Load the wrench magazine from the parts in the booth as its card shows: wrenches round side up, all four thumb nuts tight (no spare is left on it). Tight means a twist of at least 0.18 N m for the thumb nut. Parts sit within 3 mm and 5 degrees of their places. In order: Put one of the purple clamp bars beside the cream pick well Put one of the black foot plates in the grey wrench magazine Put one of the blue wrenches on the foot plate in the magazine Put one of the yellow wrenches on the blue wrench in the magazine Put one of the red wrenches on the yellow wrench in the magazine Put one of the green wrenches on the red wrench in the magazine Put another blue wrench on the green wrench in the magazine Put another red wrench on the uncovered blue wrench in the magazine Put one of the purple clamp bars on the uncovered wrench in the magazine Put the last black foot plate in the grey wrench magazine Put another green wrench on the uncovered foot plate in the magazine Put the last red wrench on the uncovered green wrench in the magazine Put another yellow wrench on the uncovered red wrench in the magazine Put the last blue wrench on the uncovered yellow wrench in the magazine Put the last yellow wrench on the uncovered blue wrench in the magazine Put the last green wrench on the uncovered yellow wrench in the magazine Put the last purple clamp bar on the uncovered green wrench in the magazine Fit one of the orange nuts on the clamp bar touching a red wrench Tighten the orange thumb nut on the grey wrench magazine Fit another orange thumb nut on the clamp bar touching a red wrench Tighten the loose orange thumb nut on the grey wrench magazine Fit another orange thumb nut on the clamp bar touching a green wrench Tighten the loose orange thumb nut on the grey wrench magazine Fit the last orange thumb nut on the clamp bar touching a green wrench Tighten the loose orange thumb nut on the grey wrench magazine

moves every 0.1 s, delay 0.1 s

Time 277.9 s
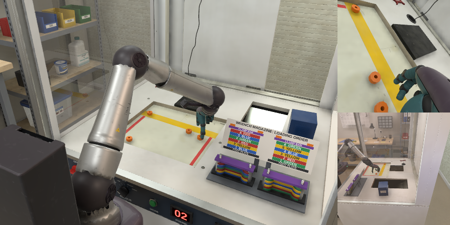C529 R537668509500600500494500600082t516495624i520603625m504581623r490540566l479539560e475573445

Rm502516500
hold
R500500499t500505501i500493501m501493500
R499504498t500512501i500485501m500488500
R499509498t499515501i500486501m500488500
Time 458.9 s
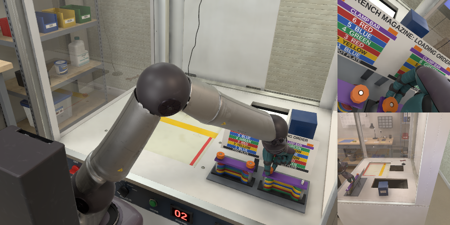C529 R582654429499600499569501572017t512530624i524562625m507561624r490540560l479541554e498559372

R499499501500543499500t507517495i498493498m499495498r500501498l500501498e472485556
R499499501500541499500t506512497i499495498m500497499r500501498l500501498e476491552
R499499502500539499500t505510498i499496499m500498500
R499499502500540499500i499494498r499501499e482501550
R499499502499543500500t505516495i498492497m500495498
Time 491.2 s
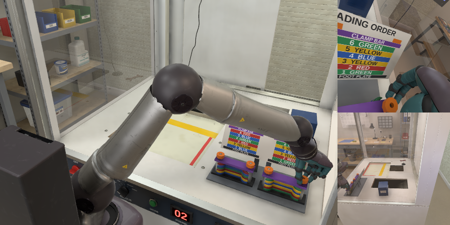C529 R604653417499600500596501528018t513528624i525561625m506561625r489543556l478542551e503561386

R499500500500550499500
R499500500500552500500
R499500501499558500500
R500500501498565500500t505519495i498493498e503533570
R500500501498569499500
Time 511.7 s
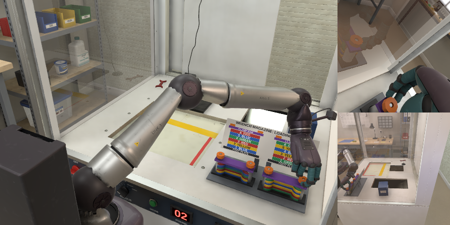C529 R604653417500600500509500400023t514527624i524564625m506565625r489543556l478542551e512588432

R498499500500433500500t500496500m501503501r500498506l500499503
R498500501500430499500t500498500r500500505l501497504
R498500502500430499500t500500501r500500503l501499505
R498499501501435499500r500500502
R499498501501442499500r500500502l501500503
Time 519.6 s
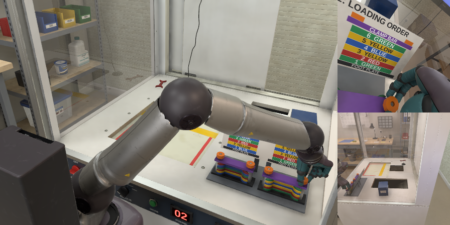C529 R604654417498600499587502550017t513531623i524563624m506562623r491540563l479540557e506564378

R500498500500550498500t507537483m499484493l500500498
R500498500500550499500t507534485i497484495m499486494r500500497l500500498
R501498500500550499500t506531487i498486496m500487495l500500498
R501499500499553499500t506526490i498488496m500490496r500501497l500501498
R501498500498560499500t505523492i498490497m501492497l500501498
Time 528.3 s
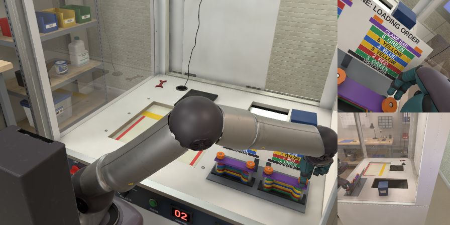C529 R604654417500600500555500583029t515525624i524569625m506569625r491540566l479539559e513573365

R498499500500503500500i500496500
R499499500500506500500t500500501i500496500m500496500
R499500501500524500500t501508498i500497499m500497499r499500499
R498500501499543500500t502522493i499491497m500492496r500500497l500501498
R498500500499553500500t503530488i498488496m499489495r500500497l501500497
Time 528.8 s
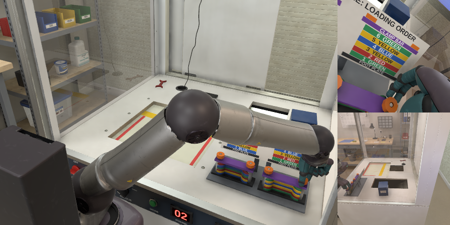C529 R604654417499600500568501573021t515528624i524564625m506563624r490540566l479539559e512570367

R499499500500553499500t505531487i498486495m499488495r500500497l501500497
R500498500500550499500t506534485i497484494m499485494r500500497l501500498
R500498500500549499500t507535484i497483494m500485493r500500497l500500498
R500498500500548499500t506533485i497484494m500486494r500500497l500500498
R500498500499550499500t506530487i498485495m500488495r500500497l500500498
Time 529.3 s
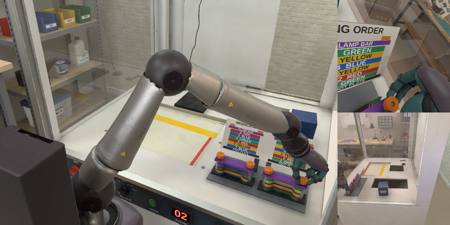C529 R604654417499600501600501498017t514531623i523563624m506562624r490540560l479539555e499561402

R500498500499556499500t505527488i498487495m500489495l500501498
R501498500498563499500t504524490i498488496m500490496r500501498l500501498
R501498500498568499500t504522492i498489497m500492497e513545561
R501498500498570500500t504522492i498490497l500501499
R500498499499570500500r499501499
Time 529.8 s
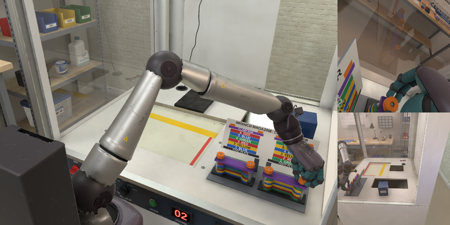C529 R604654417500600501559501419018t514530623i523563625m506563624r491540558l479540552e501575430

R500499499499564500500t504521493i499491497l500501499
R499499499499544500500m500493497r500501499l500501499
hold
Rt505522493m500492497r500502499
R499499499500502501500
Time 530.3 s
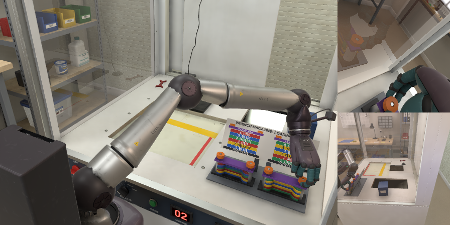C529 R604654417501600500504500400018t514530623i524563625m506563624r490542556l478542551e512590433

Rt505523492i498490497m499491496
R500499499
Rt505521492m500491496
Rt504520493m500492497
Rt502510497i499495498m500496498
R500498498500499500500t499500500i500501500m499500500
R500499498500484500500t500498500i500502500m500502500
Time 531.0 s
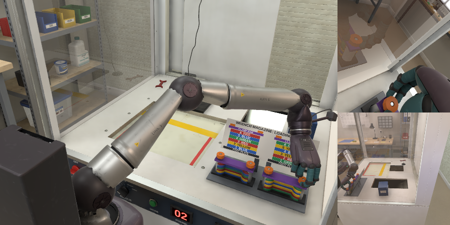C529 R604654417500600500503500400018t515530624i524564625m505563624r490543556l478542551e513591433

R500499498500462500500t500496500i500504500m500504500
R499499499500443500500i500503500m500504500
R498499500500434499500m500502500
R497499501500430499500
R498500501500430499500t500501499
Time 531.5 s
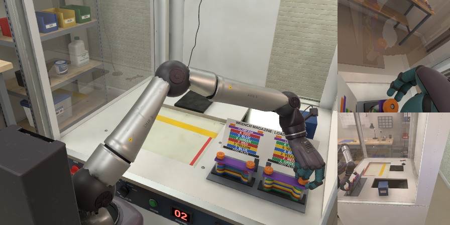C529 R605654417499600500556501417028t515524624i524568625m505567624r490543556l478542551e502577430

R498500500500434499500t500501500
R499499500500441499500
R499498500501447499500t500499500r500499502l500499501
R499498500501451499500i500501501m501501501r500499505l501499504
R499498500501452499500t500498501m501502501r500499505l501498505
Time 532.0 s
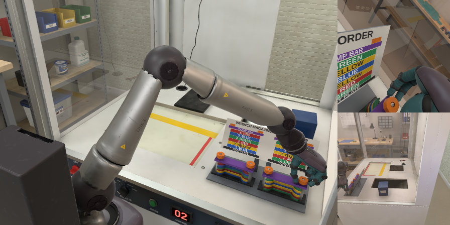C529 R604655417498600499600502497027t515526624i524568625m505567624r490543556l478541551e499561404

R499497500501451499500r500499505l501499505
R499497500502445499500i500501500r500499504l501499504
R500497499502440500500r500499503e534537424
R500496498503452499500r500499502l501500502
R501496497503472499500r500500502
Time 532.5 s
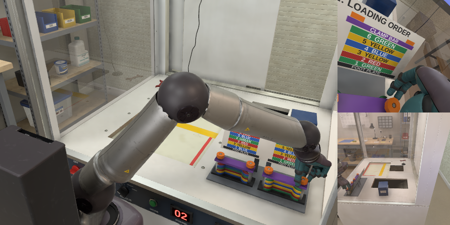C529 R604655418499600498573502568031t515524625i524569626m506569625r490541564l479539558e509567372

Rl500500501
hold
hold
Rm500501500
Rt500506500i500495500m500496500
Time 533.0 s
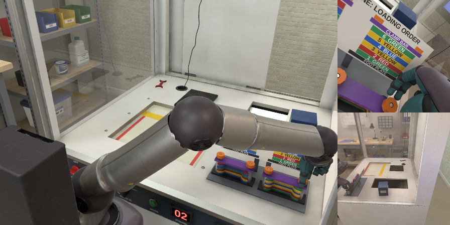C529 R604654417500600500555500584031t515523625i524570625m506569625r490541566l479539559e513573364

R498499500500501500500
R498499500500502500500t500506500i500494500m500495500
R499499501500503500500t500503499i500499500m500499500
R499499501500511500500t501515496i499494498m500495498r500500498l500500499
R499500501499532500500t503526490i498488495m500490495r500500497l500500497
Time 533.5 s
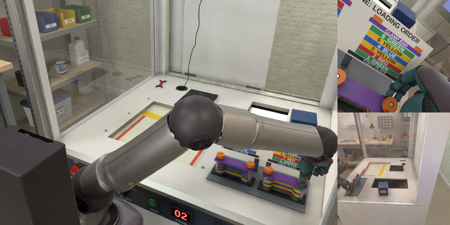C529 R604654417500600500556500583022t515528625i524565626m506565625r490541566l479539559e513572365

R498500501499549500500t504529488i498487495m500489495l501500497
R499499500499555499500t505529489i498486496r499500497
R499499500500553499500t506530488i498486495m499489496r499500497l501501498
R500499500500550499500l500500498
R500499500500549499500t506527490i497487496m499491497r500500497l500500498
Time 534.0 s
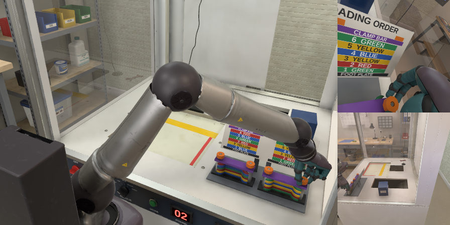C529 R604654417499600500594501535018t513530624i525563625m506562624r490541562l479539556e504562385

R500498500500548499500t506524492i497489497m500492497l500500498
R500499500499552499500t505522493i497490497m500494498r500501497l500501498
R501498500499559499500t505519494i498491497m501495498l500501498
R501498500498565499500t503517495i499492498m500496499r500501498
R500498500498569499500t503515496m500497499r500501498l500501499
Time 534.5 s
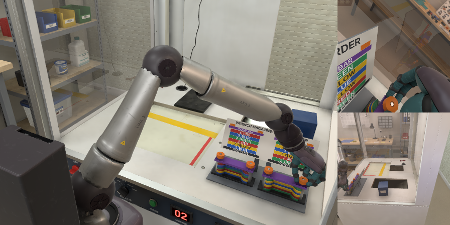C529 R604654417499600501588502452018t514530624i524563625m506562624r490541557l478541552e498569423

R500498500498570499500i499493498l500501499
R500499499499570500500t506515496i498494498r500501499
R499499500499558500500t507514497r500501499
R499499499499536500500t508513497i499495499m500496499
hold
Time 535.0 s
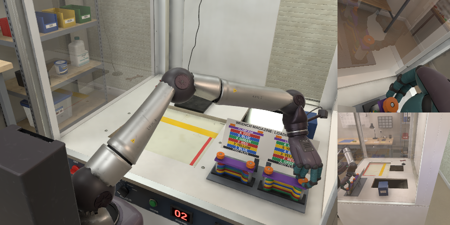C529 R604654417500600500511500401019t511530624i523563625m506564624r490543556l478542551e512590434

R499499499t509512497
Rt508511497m500496498
Rt508510497i499495498m500497498
Rt506507499i499496499m500498499
R499499499500499500500t502502500i500499500m500499500
R499499499500495500500t500499500i500501500m500501500
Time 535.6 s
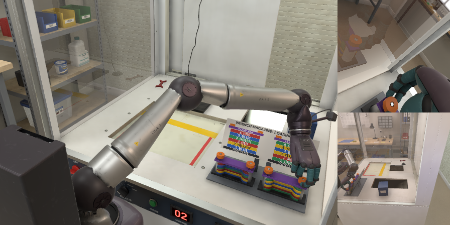C529 R604654417500600500503500400020t513529624i524564625m506564624r490543556l478542551e513591434

R500499499500476500500t500497500i500503500m500503500
R500499499500454500500t500496500i500505500m500505500e466458495
R499499499500438500500t502495500i500505500m500505501r500499504l501499504
R497499500500432500500t502497500m500503501l500499503
R497500500500430500500t502499500r500498506l501498506
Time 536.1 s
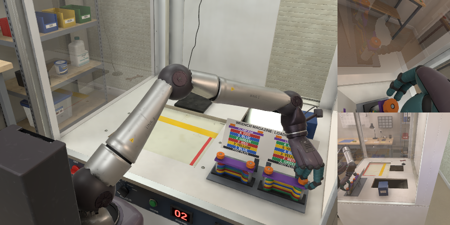C529 R605654417500600500545500411030t513524625i524569626m506569625r490542556l478541552e504580432

R498500501500431500500t501501500r500499503l500500503
R498499500500437499500l500500503
R498498500501444498500r500500504l501499503
R499498500501449498500
R499498500501451499500
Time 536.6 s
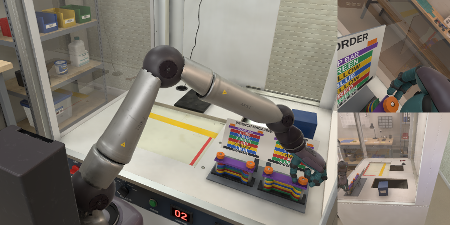C529 R604655417498600499599502487031t515524625i524570626m506570625r490540563l478540558e499562408

R500498499501452499500
R500498499501449499500
R500498499501443500500
R500496499502443499500
R500495498503460499500
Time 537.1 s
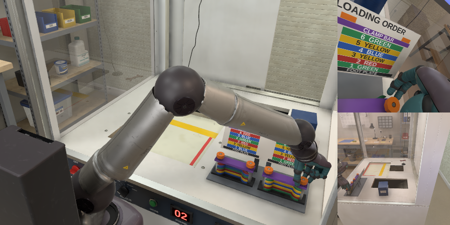C529 R604655417499600498581502559031t515524625i524570626m506570625r490540566l479539560e507565376

R500496498503479499500
hold
hold
hold
R499499499500501500500t500503500i499497500m500497500
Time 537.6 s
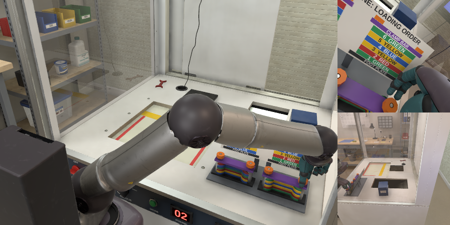C529 R604654417500600500555500584031t515524625i524570626m506570625r490540566l479539560e513572365

R499499499500502500500t500506500i499494500m500495500
R499500500500503500500m500495500
R499500500500507500500t500504499i500498499m500498499
R499500501500524501500t501515495i499495498m500495497r500500498l500501498
R498500501499543501500t503523492i499490497m500491496r500500497l500500497
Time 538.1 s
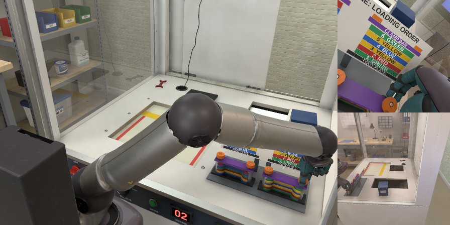C529 R604654417500600500558500582023t515527625i523565625m506565625r490540566l479539560e513572366

R498499501500549500500t504527490i498488496m500489496l501500497
R499498501500545498500t507532487i498485495m500487495r500500497l501500497
R500499500500539498500t509535484i497484494m499485493r500500497
R500499500500536499500t511534485i498485495l500500498
R500499499500535499500t511530487i498487495m499487494r500500497l500500498
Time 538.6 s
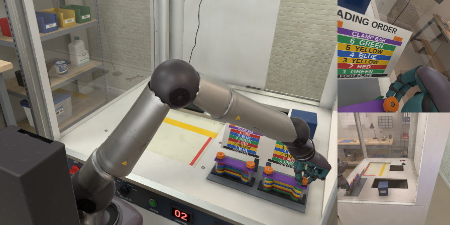C529 R604654417499600500594501534017t510531623i524562624m506563624r490540561l479539555e503561386

R500499499499535500500t512527489i498489496m500489495l500500498
R500498499499536500500t512523492i497491497m500490496r500501497l500501498
R500498499499536500500t512520494i497492498m500492497
R500498499499536499500t511518494i498493497m500493497r499501498l500501499
R500499499499535499500t510516495i498493498r499501499l500501499e497517544
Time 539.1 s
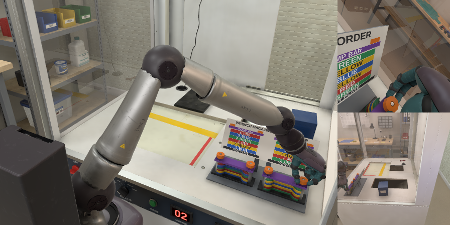C529 R604654417499600501598501482018t512531623i524563625m506563624r491541558l479540552e498562410

R500498499499535499500t509515495m499494498
R500498499499535499500t510519494i498491498m499492497r500501499l500501499
R500498499499536500500t510523492i498489497m499490496r500502499
R500498499499536500500t510524491i498489496
R500498499500536500500
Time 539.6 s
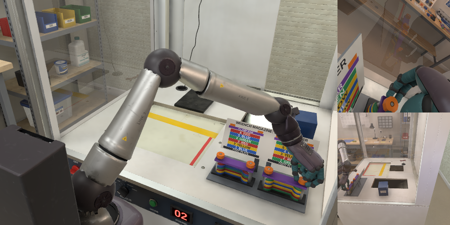C529 R604654417500600500577500436018t513530624i524563625m506563624r490542556l478542551e498570426

R499498499500535500500t510523492m500491496
R499498498500535500500t510522492
R499499498499536500500
R499499498499536500500
R499498498500535500500t511522492i498491497m500492496
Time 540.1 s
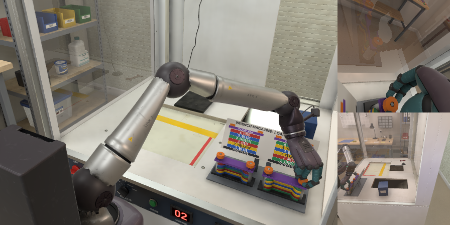C529 R604654417500600500535500406018t513530624i524563625m506563624r490543556l478542551e505582434

R498498498500525501500
R498498498500514501500t513521492
hold
Rt514522492i497490497
Rt514523492i497489496m500492497
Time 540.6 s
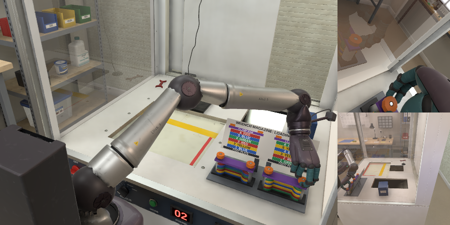C529 R603654417500600500504500400017t512531623i524563625m506562623r490543556l478542551e512590434

hold
R501499498500500500500t508513496i499493498m500496498
R501499498500499500500t501501500i500499500m499500500
R501499498500488500500t500498500i500502500m500502500
R501499499500467500500t501497500i500504500m500504500
R500499499500448500500t502498500i500504500m500504500
R498499500500436500500m500502500
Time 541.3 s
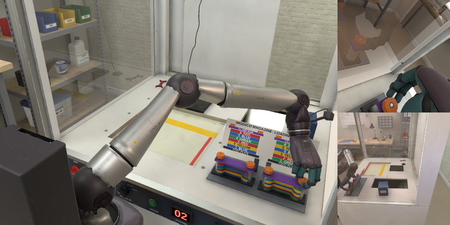C529 R604654417499600500518500402023t510527624i524565625m506564623r490543556l478542551e509587434

R497499500500432499500
R497500500500431499500t500501499m500499500
R498500500501434499500
R499499500501440499500t501499500m500501501r500498503l500499503
R500498501500446499500t501498501i500501501m500503502r500499503
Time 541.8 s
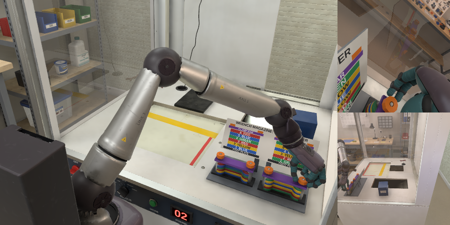C529 R604655417498600500595502468026t513526623i524568625m506566623r490543556l478542551e498563413

R500497501500450499500t501498501r500497507l501498506
R500498500501451499500t501499501m501502501r500498506l501499505
R500498499501451499500i500501500r500499505l501499504e521508418
R500498499502447499500m500501500r500500503l501500502
R500497500502441499500m500501500
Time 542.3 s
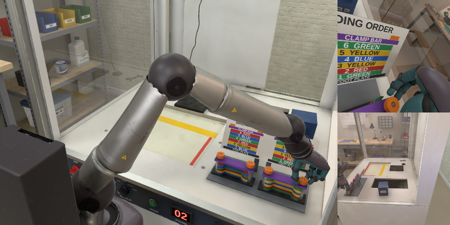C529 R604655417499600498591502541030t515524624i524569626m506569625r490540564l478539558e506563380

R500495499503451499500l501500501
R500495498503470499500l500500501
hold
hold
hold
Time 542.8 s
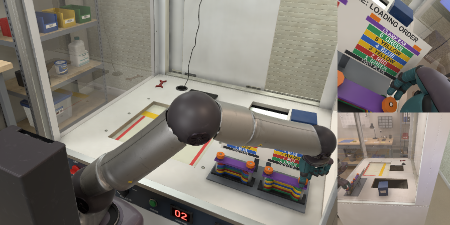C529 R604654417500600500559500581031t515524625i524570626m506570625r490540566l479539559e512571366

hold
R499500499500501500500t500506500i500494500m500495500
R498499500500502500500
R498499500500503500500t500506500i500494500m500495500
R499499501500505500500t501505498i499498499m500499499
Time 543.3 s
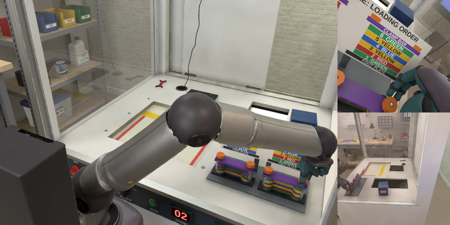C529 R604654417500600500559500581024t515527625i524566626m506566625r490540566l478539560e512571366

R499500500500513500500t502517495i499493497m500494497r500500498l500500498
R499500501500523500500t503527490i498488496m499489495r500500497l501500497
R499499501499530500500t504532487i498485495m499487495
R499498501499534499500t506534485i497484494m499487494r500500497l501501497
R500498500500535499500i497484494m500486494r500500497
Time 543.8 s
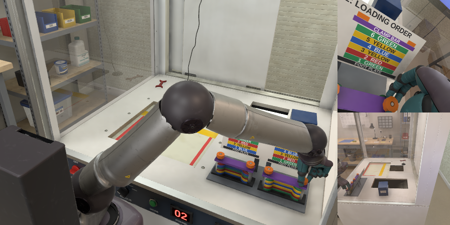C529 R604654417499600500576501565018t512530624i524563625m506563624r490540563l479539557e509567372

R500498500500535499500t510531487i497486495l500500498
R501498499500534499500t513528489i498489496m499488495r500500497l500500498
R501498498499534500500t515523492i498492497m499490496l500500498
R500498498499535500500t517519494i498494498m499492497r500501497l500501498
R499498500500535500500t517515496i498494498m500495498l500501498
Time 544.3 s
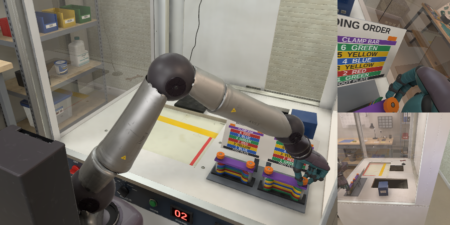C529 R604654417499600500598501520015t506532623i525561624m506562624r490540559l479540553e502561392

R499498501499535499500t515512497i498494498m500497499
R499498501499535499500t515510498i498495499m500498500r499501499l500501499
R499498502499535499500t514510498i497494499l500501499
R499498505499534499500t514511498i498492498m500499500r499501499
R500498505500534499500r500502499
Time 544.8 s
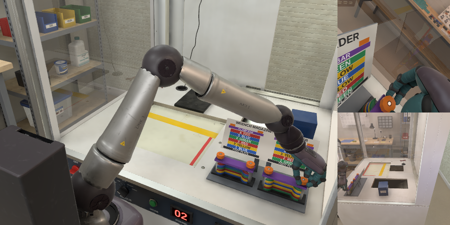C529 R604654415500600500595501469014t508533623i524563625m506560623r490541557l478542551e497564415

R500498506500534500500t508509499i499493499m500499500
R500498506500534500500t507506499i500495499
R500498506500534500500t507503500i500496499m500501501
R500499505500534500500t509501500i500497499m500502501r500499502l501499501
R500499504500534500500t510500501i499498499r500499503l501499503
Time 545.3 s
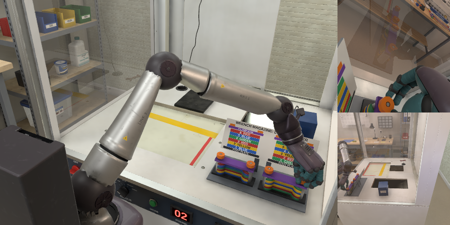C529 R604654416500600500567500426010t505536623i524562625m506559624r490543556l478542551e499573429

R500499503500534501500t510499501r500499504l501499503
R500499503500534501500m500502500r500499503l500499503
R501500504500534500500i500498500r500499503l500499503
R502500504500532500500r500499503
R502500503500522500500t510498502m500500501l501499502
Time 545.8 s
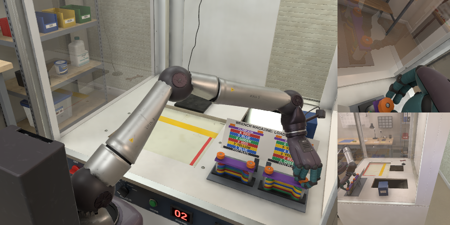C529 R603654416500600500523499403012t505535622i524562625m506562624r490541561l478540555e507586435

R502500502501512501500r500500502
R501501500501504501500l500500501
Rl500500501
Rr500500501
hold
Rt504500501i500499500
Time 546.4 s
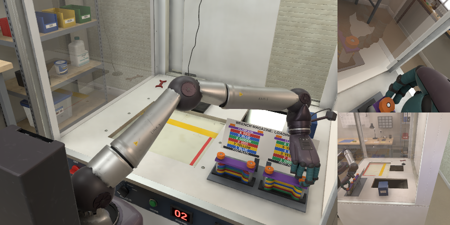C529 R603654417500600499503499400015t506532624i524563626m506562625r490541564l479539558e512591434

R501501499501498500500t501500500i500501500r500500499
R501501499501487500500t500498500i500502500m500502500
R501500499500467501500t501495500i500504500m500505500
R500500499500450501500t505491501i500507500m500508500r500500501
R499500499500441500500t509491501m500506500r500500502l500500501e464449483
R498500499500438500500t510494501
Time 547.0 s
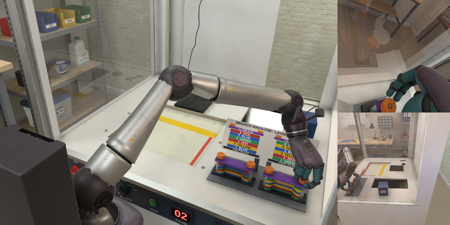C529 R605654417500600500542500409028t507525624i524568626m506568625r490541564l479539558e506583434

R498500500500436500500t506499500l500500501
R498501500500438500500t503502500i499500500r500500501
R498500500500441499500
R498499500500445499500
R499498500501448499500
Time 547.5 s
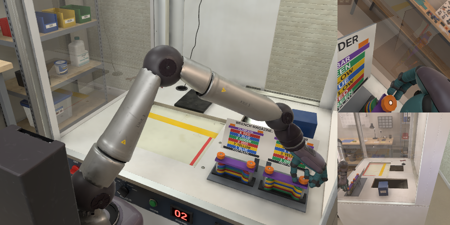C529 R604655417498600500597501477032t515524624i523570626m506570625r490541566l478539559e498564415

R499498500501450499500
R500498499501449499500
R500498499501446499500
R500496499502451499500
R500496499502467499500
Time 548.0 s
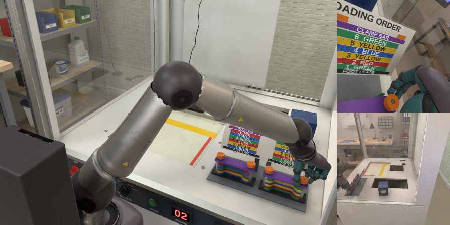C529 R604655417499600498586502551032t515524624i523570626m506570625r490540566l478539559e505563383

hold
hold
hold
hold
R499499499
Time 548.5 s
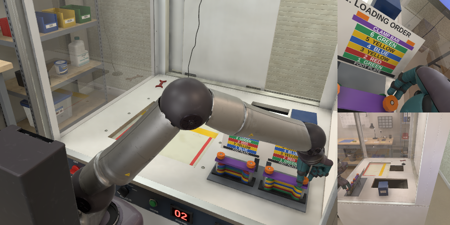C529 R604654417500600499573500568031t515524624i523570626m506570625r490541566l478539559e509567372

hold
hold
R499498500
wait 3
R499499501500501500500t500504500i500495500m500496500
R499499503500502500500t500505500i500493500m500495500
R499499503500503500500t500505500i500493500m500495500
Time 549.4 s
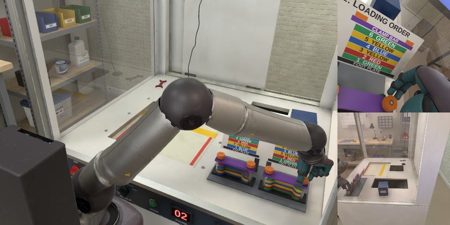C529 R604654417500600500574500568030t515525625i523569626m506569625r490541566l478539559e509567372

R499499502500505500500t500501500i500498499m500499500
R499499500500513500500t501510497i499494498m500496498r500500499
R499499500500523500500t502523492i499489496m500490496r500500497l501500497
R499499500500530500500t504532486i498484494m499486493
R499499500500533499500t505532486i498484494m499486494r500500497
